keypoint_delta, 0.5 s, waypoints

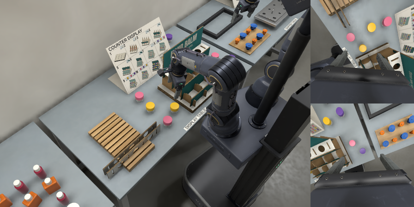R 489 854 1317, -10 98 17, 87 0 49, 110. L 86 950 863, -12 99 9, -27 -11 96, 91. Base. Camera 1183, 0 78 63, 100 0 0

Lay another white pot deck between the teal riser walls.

R500500500 L450506441493471540595498594 B500500500
